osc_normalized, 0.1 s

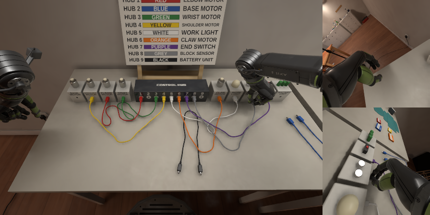R 525 -401 45, 1 0 -100, -23 -97 0, 5, tips 13 36 124, 26 55 126, 6 57 125, -10 43 56, -22 41 51. L 384 427 144, 3 -1 -100, -1 -100 1, 23, tips 15 -28 124, 23 -65 125, 6 -66 125, -10 -40 66, -22 -40 59. Base. Head 0 52. Camera 98 1 547, 62 0 -79, 0 -100 0

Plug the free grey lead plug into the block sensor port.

[0.006, 0.001, 0.001, 0.000, 0.000, 0.000, 1.00, 0.000, 0.000, 0.000, 0.000, 0.000, 0.000, 0.000, 0.000, 0.000, 0.000, 0.000, 0.000, 0.000, 0.000, 0.000, 0.000, 0.000, 0.000, 0.000, 0.000, 0.000, 0.53, 0.000, 0.000, 0.000, 0.000, 0.000, 0.000, 0.000, 0.000, 0.000, 0.000, 0.000, 0.000, 0.000, 0.000, 0.000, 0.000, 0.000, 0.000, 0.000, 0.000]
